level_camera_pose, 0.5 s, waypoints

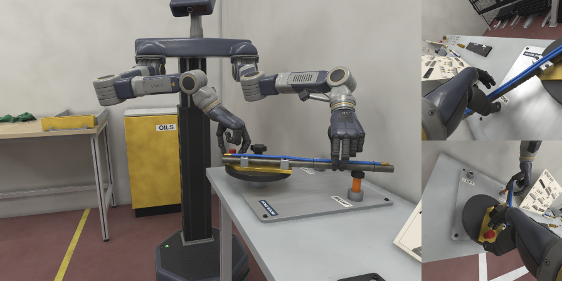R 63 237 818, 0 100 0, 96 0 -27, 36, tips 15 21 124, 23 72 125, 6 72 125, -10 40 64, -22 39 59. L 331 242 702, 0 100 0, 24 0 97, 42, tips 15 -18 125, 24 -75 125, 6 -75 125, -10 -40 66, -21 -39 59. Base. Camera 345, 0 24 97, 100 1 0
R516559454500600500596500473036t500500500i500500500m500500500r500500500l500500500 L583561425500600500524500597042t500500500i500500500m500500500r500500500l500500500 B500500500

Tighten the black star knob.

R516558455500600500596500473038i500501500m500501500r500500502l501500500 L583558425500600500524500597045t500501500i500498500m500498500
